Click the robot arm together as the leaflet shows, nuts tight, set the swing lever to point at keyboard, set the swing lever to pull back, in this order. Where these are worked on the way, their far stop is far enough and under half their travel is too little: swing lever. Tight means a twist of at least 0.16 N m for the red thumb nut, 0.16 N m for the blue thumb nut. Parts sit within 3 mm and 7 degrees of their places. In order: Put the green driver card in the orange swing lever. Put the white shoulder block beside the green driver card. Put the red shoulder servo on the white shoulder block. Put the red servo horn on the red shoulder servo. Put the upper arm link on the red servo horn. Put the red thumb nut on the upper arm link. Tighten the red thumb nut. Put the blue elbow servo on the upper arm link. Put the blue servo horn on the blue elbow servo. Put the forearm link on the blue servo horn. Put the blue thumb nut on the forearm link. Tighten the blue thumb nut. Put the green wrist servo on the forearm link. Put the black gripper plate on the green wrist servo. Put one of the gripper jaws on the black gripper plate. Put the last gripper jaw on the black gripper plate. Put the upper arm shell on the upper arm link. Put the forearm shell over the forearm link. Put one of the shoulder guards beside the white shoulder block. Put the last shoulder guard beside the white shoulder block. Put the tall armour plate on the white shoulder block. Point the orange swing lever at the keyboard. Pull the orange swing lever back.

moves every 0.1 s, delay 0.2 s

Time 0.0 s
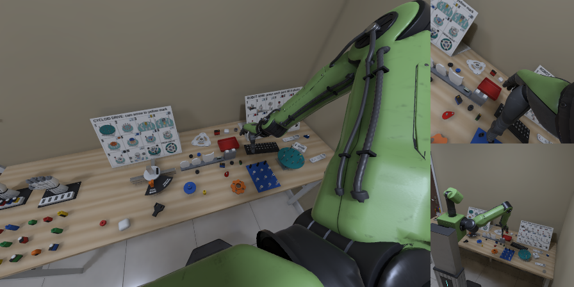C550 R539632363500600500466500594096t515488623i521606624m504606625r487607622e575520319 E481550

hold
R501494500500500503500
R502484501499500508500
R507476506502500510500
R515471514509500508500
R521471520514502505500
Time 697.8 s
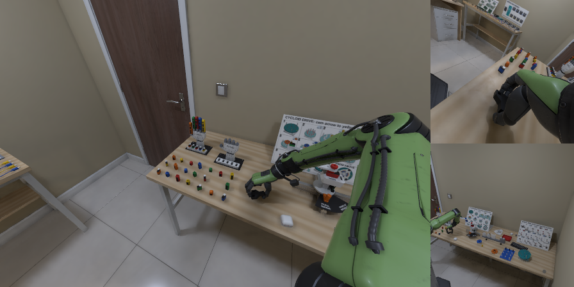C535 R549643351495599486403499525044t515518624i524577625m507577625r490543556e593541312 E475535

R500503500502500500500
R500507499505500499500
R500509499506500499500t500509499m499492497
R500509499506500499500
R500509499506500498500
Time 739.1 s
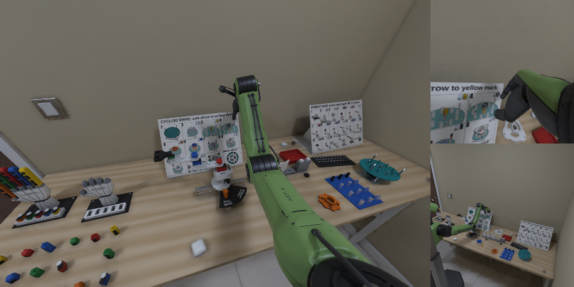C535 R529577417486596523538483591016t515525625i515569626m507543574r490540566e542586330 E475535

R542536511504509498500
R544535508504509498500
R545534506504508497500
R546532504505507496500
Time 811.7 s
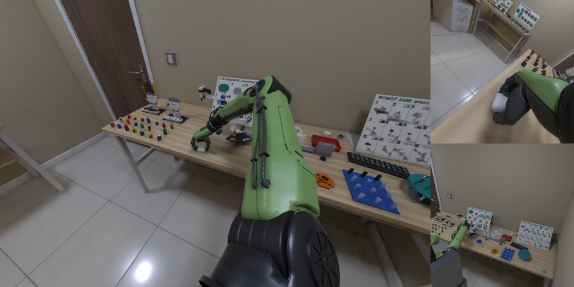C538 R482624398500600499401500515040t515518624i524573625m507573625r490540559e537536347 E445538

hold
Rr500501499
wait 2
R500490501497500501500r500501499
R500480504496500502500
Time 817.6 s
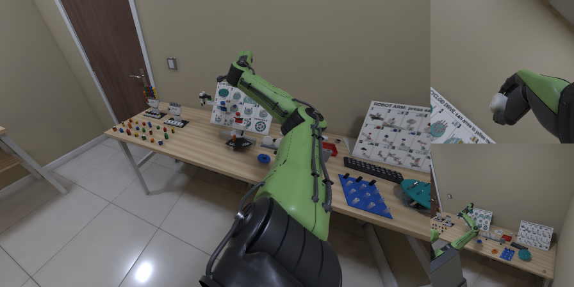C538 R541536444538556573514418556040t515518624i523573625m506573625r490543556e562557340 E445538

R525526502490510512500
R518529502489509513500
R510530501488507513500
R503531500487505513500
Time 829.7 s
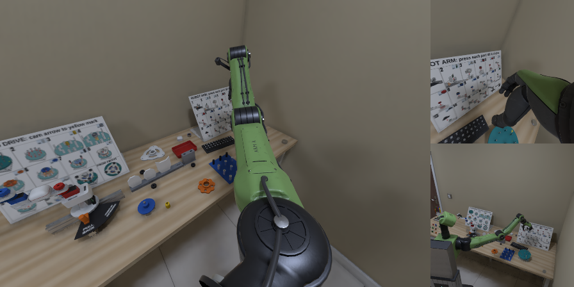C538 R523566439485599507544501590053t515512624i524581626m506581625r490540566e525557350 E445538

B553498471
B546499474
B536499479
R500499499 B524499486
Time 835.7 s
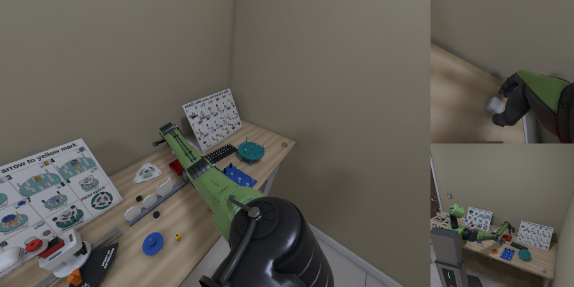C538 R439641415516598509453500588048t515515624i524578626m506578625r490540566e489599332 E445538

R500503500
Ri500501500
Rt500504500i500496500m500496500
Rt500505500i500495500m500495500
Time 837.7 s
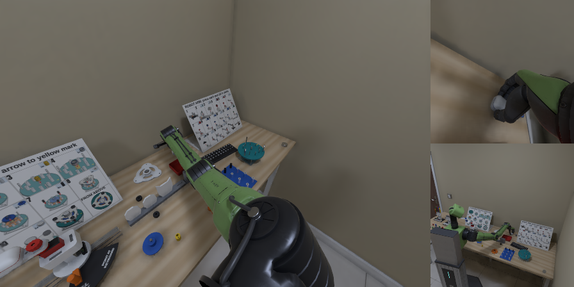C538 R439643415515598510453499588030t515524624i524568625m506568625r490540561e489599332 E445538

R500494499r500501497
R501484499
R503471496501500499500
R506462491501500498500r500501499
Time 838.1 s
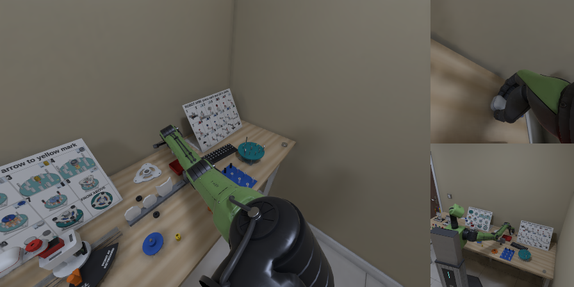C538 R439640414516598509453499588030t515524624i524568625m507568625r490541557e489599331 E445538

R509459484501501497500
R511458480501501497500
R513461475501500497500
R515464472501500497500
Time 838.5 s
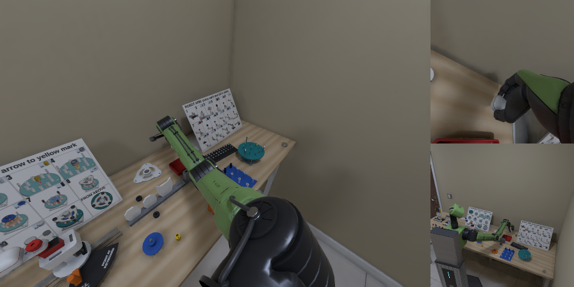C538 R442624409519598511453499588029t515524624i524568625m507568625r490542556e492601332 E445538

R517466469501500497500
R518468467500501497500
R517473467500500497500
R515479471500500497500
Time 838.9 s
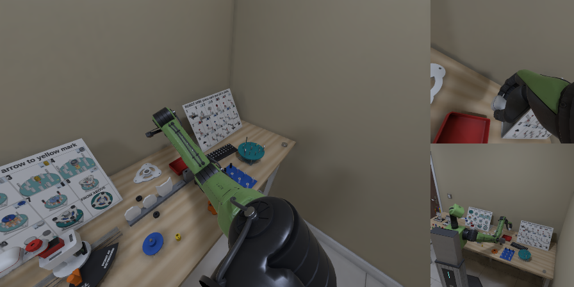C538 R449610396523597513453499588029t515524624i524568625m507568625r490542556e497604331 E445538

R510488482
hold
hold
R500500500
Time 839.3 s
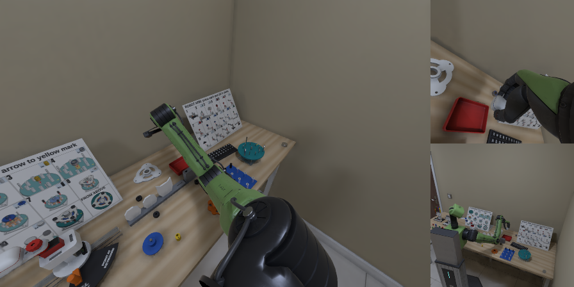C538 R453604388525596514453499588029t515524624i524568625m507568625r490542556e499606331 E445538

hold
R501499499501500500500
R504495495503500501500
R508490489506499502500
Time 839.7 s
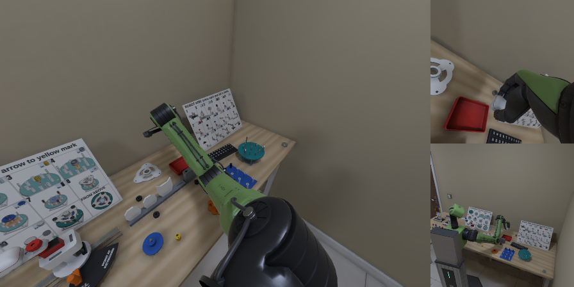C538 R453604388525596514453500588029t515524624i524568625m507568625r490542556e499605331 E445538

R513486480510498503500
R516484474512497503500
R517483469513496503500
R517483466513495503500
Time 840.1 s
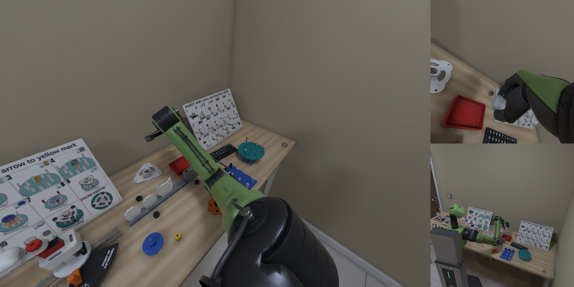C538 R458599381521594527451486586029t515524624i524568625m507568625r490542556e507609330 E445538

R516485464512495503500
R514488467510495503500
R508494480505497501500
R503498493
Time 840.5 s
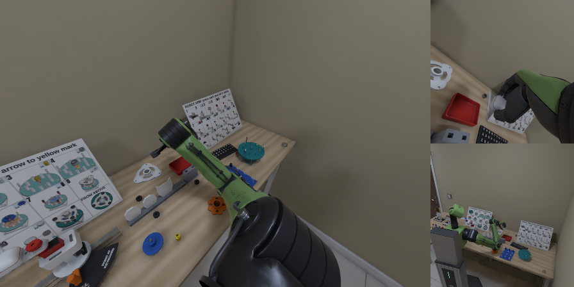C538 R464592368513589544446469578029t515524624i524568625m507568625r490542556e517613329 E445538

hold
R499500500
hold
hold
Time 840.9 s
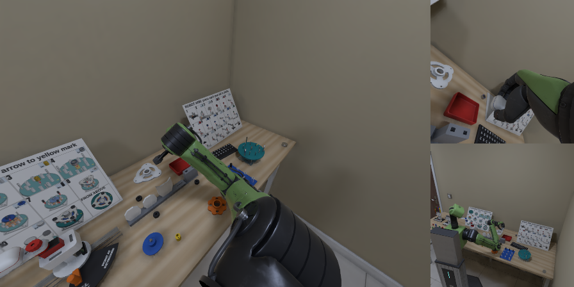C538 R465592366513588545445468578029t515524624i524568625m507568625r490542556e518613328 E445538

R500498500
R500494500i499494499m499493498r500501499e499495501
R500486500e499488501
R500479500e499480501
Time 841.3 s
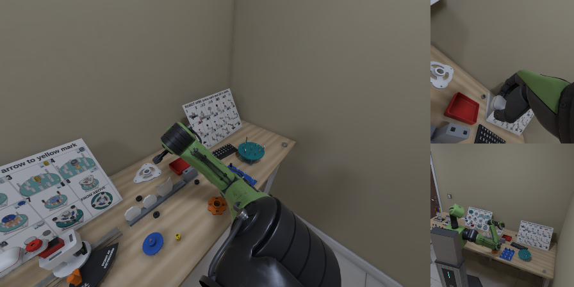C538 R465591366513588545446468578029t515524624i524568625m506568625r490543556e517613328 E445538

R500473499e497476501
R500472500e497475501
R499474500e498476501
R500476500e500477500
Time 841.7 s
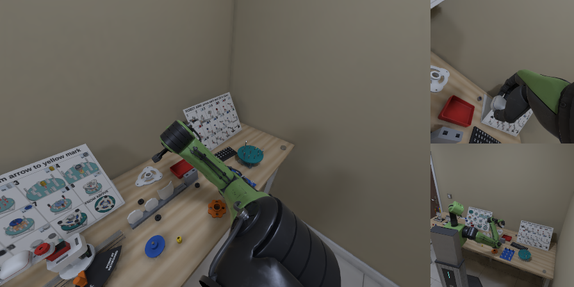C538 R465589366513588545446468578029t515524624i523568626m506568625r490543555e516612329 E445538

R500477500e501478500
R500478500e502478500
R500477500e501478500
R500477500e501477500
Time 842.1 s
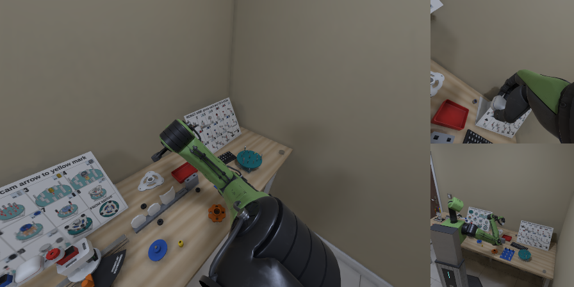C538 R465589366513588545446468578029t515524624i523568626m506568625r490543555e516612329 E445538

R500478500e502478500
R500481499e504480498
R500487499e505485498
hold
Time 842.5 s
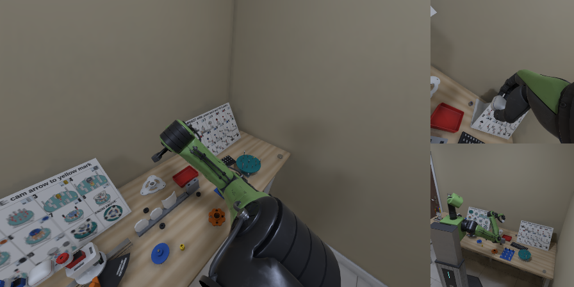C538 R465590366513588545446468578029t515524624i523568626m506568625r490543555e516613329 E445538

hold
hold
hold
hold
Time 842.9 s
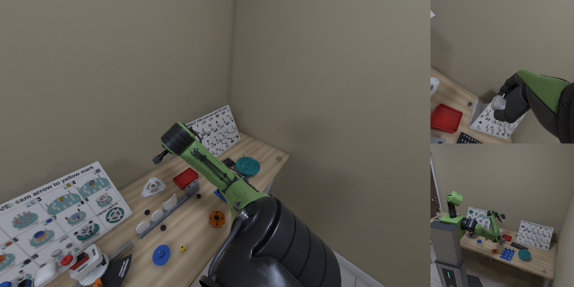C538 R465591366513588545445468578029t515524624i523568626m506568625r490543555e517613328 E445538

R500499500 B500500502
B500500511
B500500525
B500500532
R498499499 B500500526
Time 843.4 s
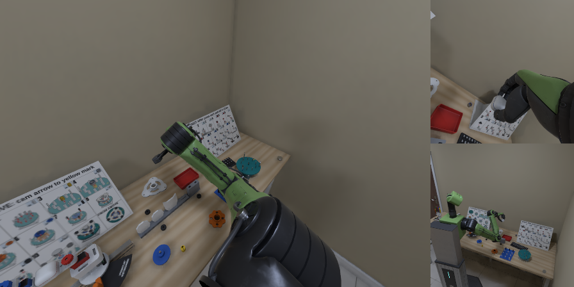C538 R465591366513588545446468578029t515524624i523568626m506568625r490543555e515613329 E445538

B500500513
R501500500 B499500509
R502500500 B498500515
B497500526
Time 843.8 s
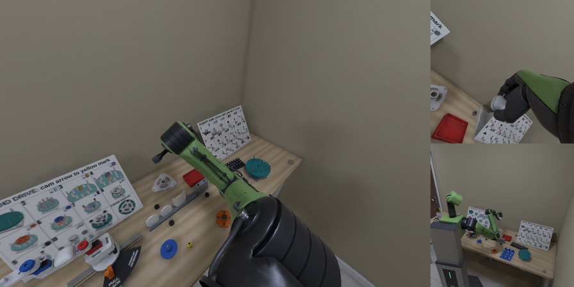C538 R465591366513588545445468578029t515524624i523568626m506568625r490543555e517613329 E445538

R498499499 B497500537
B496500546
B495500554
B494500562
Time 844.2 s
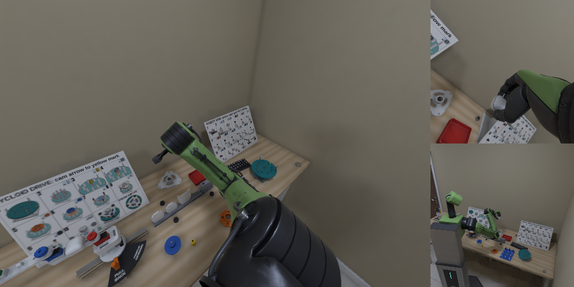C538 R465591366513588545445468578029t515524624i523568626m506568625r490543555e515613329 E445538

R500500499501499500500 B494500569
B493500573
R499500499500500500500 B492499578
B492499581
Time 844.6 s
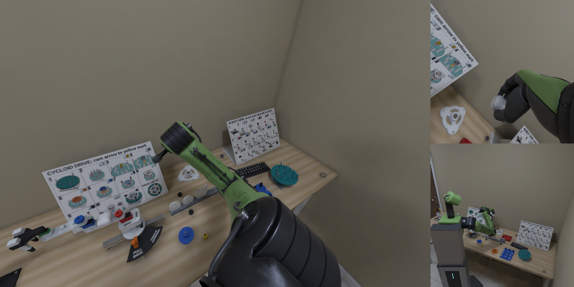C538 R465591366513588546445468577029t515524624i523568626m506568625r490543555e515613328 E445538

B492499584
R499500500 B492499585
Rt500512497m500493497 B492499585
B492499583
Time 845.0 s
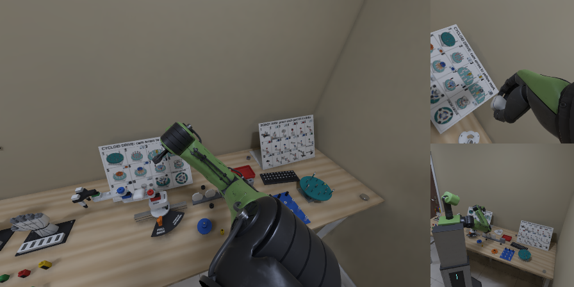C538 R465591366513588546445468577029t515524624i523568626m506568625r490543555e514613328 E445538

B492499581
B493499577
B494499572
B494499566
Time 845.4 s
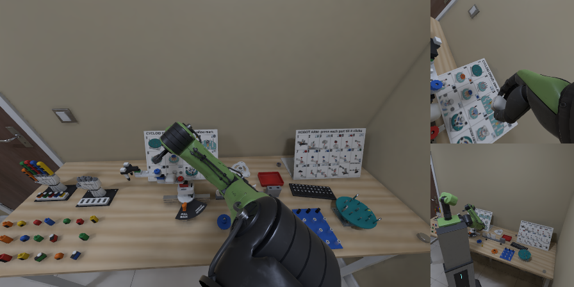C538 R465591366513588545445468577029t515523624i523568626m506567625r490543555e514613328 E445538

B494499560
B495499552
R501499499 B496500543
B497500535
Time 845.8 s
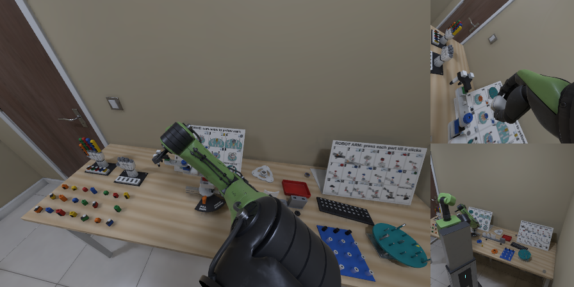C538 R465591366513588545445468577029t515523624i523568626m506567625r490543555e515613328 E445538

B498500526
R500500500 B499500516
R501500500
hold
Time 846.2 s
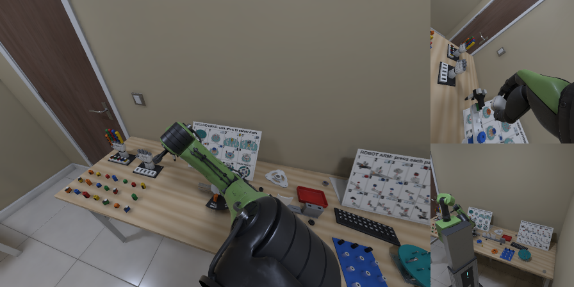C538 R465591366513588546445468577029t515523624i523568626m506567625r490543555e517613329 E445538

hold
hold
hold
hold
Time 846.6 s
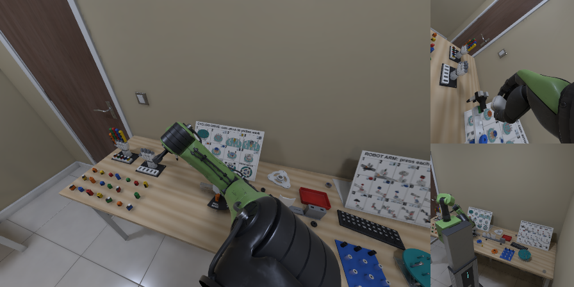C538 R465591366513588546445468577029t515523624i523568626m506567625r490543555e517613329 E445538

R500504500e500504500
R500509500e500509500
R500511500e500511500
Re499506501
hold
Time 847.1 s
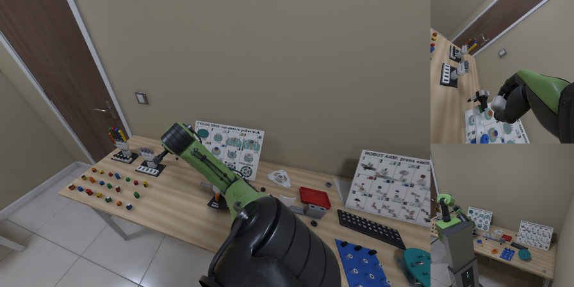C538 R465591366513588546445468577029t515523624i523568626m506567625r490543555e518614328 E445538

hold
hold
hold
R501501515505499499500
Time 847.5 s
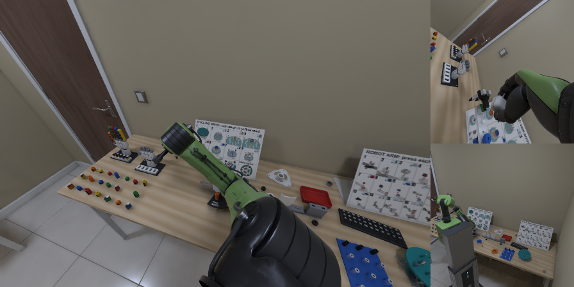C538 R465591366513588546445468577029t515523624i523568626m506567625r490543555e517613329 E445538

R503502531511498497500
R505502543515496496500
R505502546516495496500
R504502545516493495500
